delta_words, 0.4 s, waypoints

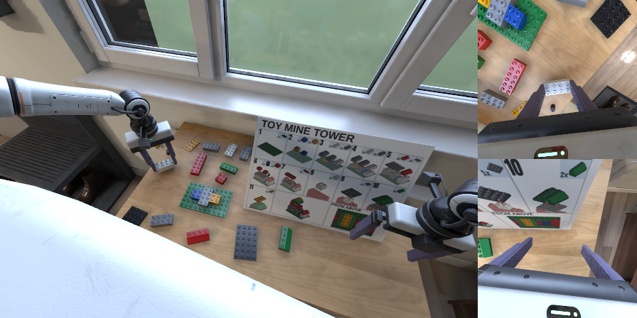R 375 529 127, 0 100 0, 93 0 -38, 128. L -273 559 413, 0 100 0, -89 0 -45, 63. Base. Head 22 52. Camera 595, 0 79 61, 100 0 0

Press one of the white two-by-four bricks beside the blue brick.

R right 0 L right 37 up 28 near 43 ccw 19 close 12 B500500500
